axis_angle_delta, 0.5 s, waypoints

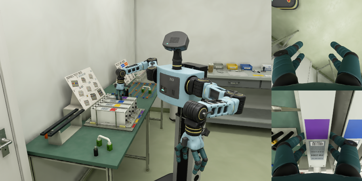R 214 -499 123, 3 -2 -100, 74 67 0, 51, tips 18 -33 130, 19 34 131, -19 34 131, -19 -33 131. L 469 535 202, 3 0 -100, 1 100 0, 69, tips 19 42 131, 19 -43 131, -19 -43 131, -19 42 131. Base. Camera 1026 1019 725, -51 -81 -30, -84 54 -1

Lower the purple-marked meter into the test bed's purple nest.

right position: 0.1 0.0 -0.4; rotation: -0.57 -0.81 0.15 0.3; gripper: 3.7; thumb: 0.0 0.8 -0.2; index: 0.0 -1.3 -0.4; middle: 0.0 -1.4 -0.3; ring: 0.0 1.3 -0.3
left position: 0.1 0.0 -0.1; gripper: 7.0; index: 0.0 0.0 0.0; middle: 0.0 0.0 0.0; ring: 0.0 0.0 0.0
base: 0.0 0.0 0.0
